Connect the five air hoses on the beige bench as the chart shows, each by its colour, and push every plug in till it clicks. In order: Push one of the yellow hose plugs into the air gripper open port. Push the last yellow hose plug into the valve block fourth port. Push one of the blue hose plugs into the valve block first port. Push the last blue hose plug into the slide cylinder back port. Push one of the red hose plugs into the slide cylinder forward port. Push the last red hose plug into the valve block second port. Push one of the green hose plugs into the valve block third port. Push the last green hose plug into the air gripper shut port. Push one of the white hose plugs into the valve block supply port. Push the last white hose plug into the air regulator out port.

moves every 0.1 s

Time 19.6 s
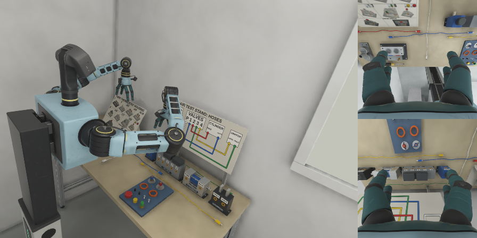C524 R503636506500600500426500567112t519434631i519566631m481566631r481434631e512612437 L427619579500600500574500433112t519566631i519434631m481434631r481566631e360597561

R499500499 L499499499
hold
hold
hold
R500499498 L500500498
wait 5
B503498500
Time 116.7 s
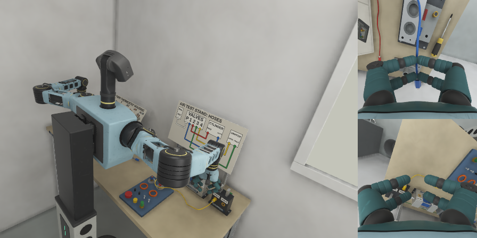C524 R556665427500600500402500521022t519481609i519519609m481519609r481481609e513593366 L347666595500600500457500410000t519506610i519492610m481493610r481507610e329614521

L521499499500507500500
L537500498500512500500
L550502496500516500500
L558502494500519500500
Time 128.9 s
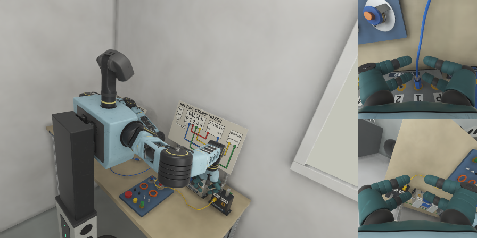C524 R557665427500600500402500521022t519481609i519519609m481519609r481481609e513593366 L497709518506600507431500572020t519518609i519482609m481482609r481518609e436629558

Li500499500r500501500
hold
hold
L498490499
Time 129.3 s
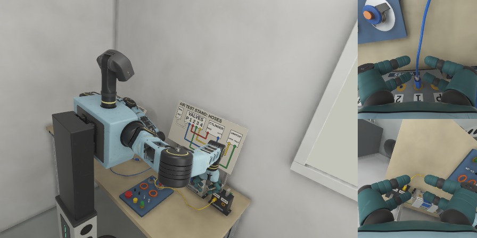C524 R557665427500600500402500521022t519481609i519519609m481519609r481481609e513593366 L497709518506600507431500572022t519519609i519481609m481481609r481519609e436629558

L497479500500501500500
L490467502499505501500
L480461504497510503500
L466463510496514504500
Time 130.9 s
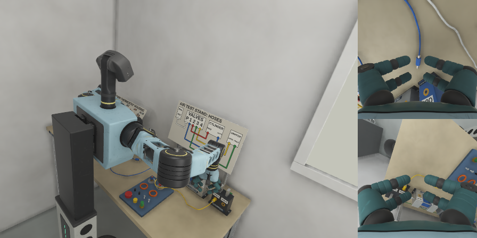C524 R556665427500600500402500521022t519481609i519519609m481519609r481481609e513593366 L455706544500600499499501600022t519519609i519481609m481481609r481519609e391618573

L492536506
L496525503
hold
L498505500500500500500
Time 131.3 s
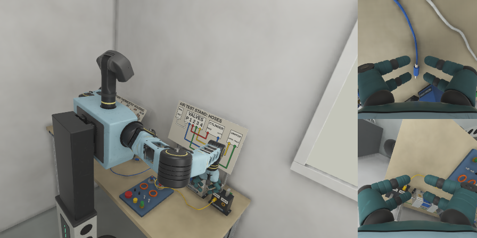C524 R557665427500600500402500521022t519481609i519519609m481519609r481481609e513593366 L454714545500600500502500600022t519519609i519481609m481481609r481519609e392622573

hold
hold
hold
L498505499
L497511499
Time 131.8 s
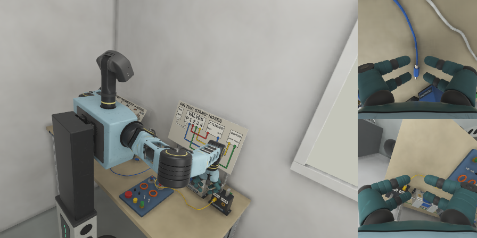C524 R557665427500600500402500521022t519481609i519519609m481519609r481481609e513593366 L453715545500600500502500600022t519519609i519481609m481481609r481519609e392622573

L496516499
L497518499
L498518499
L498518499
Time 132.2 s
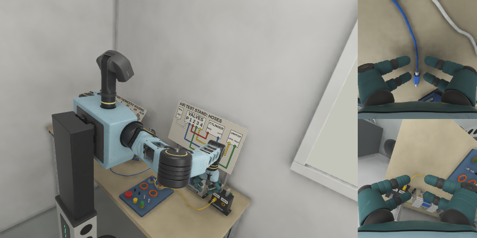C524 R557665427500600500402500521022t519481609i519519609m481519609r481481609e513593366 L453720545500600500502500600022t519519609i519481609m481481609r481519609e393625572

L499513499
hold
hold
hold
Lt500495500i500505500m500505500r500495500
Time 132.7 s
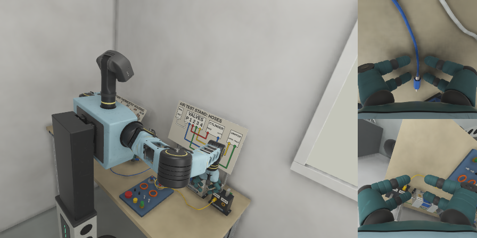C524 R557665427500600500402500521022t519481609i519519609m481519609r481481609e513593366 L453722545500600500502500600022t519519609i519481609m481481609r481519609e394627572

hold
Lt500495500i500505500m500505500r500495500
Lt500495500i500505500m500505500r500495500
Lt500495500i500505500m500505500r500495500
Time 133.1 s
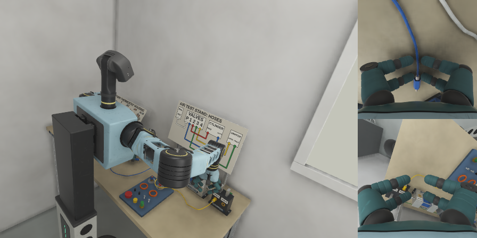C524 R557665427500600500402500521022t519481609i519519609m481519609r481481609e513593366 L453723545500600500502500600010t519513609i519487609m481487609r481514609e394627572

Lt500495500i500505500m500505500r500495500
Lt500495500i500505500m500505500r500495500
Lt500495500i500505500m500505500r500495500
Lt500495500i500505500m500505500r500495500
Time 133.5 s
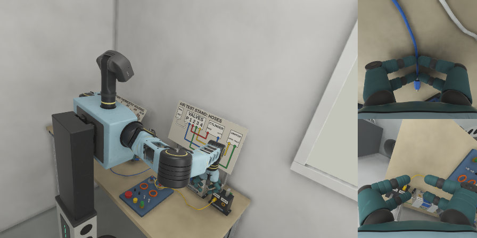C524 R557665427500600500402500521022t519481609i519519609m481519609r481481609e513593366 L453722545500600500502500600000t519508610i519491609m481492609r481509609e394627572

Lt500500499i500500499m500505500r500495500
L498500500t500498498i500503498m500503498r500497498
L498496500t500496497i500506496m500505496r500495496
L498492500e499493501
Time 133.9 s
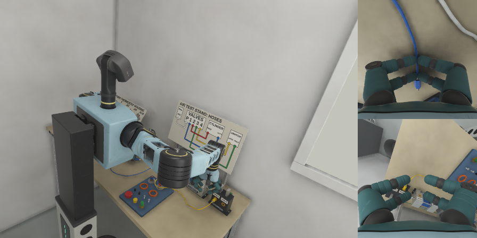C524 R557665427500600500402500521022t519481609i519519609m481519609r481481609e513593366 L453722545500600500502500600000t519507610i519491610m481492610r481508610e393626572

L499488500i500505497
L499487500t500497498i500504498m500504497r500496497
L499487499
L499487500
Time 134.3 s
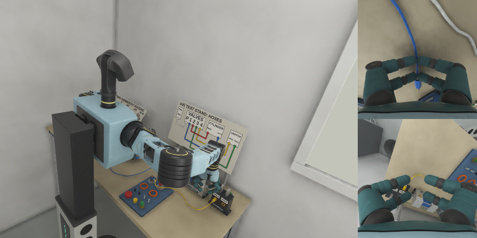C524 R557665427500600500402500521022t519481609i519519609m481519609r481481609e513593366 L452719545500600500502500600000t519507610i519491610m481493610r481508610e393624572

L499487499
L499489500
L499492500
hold
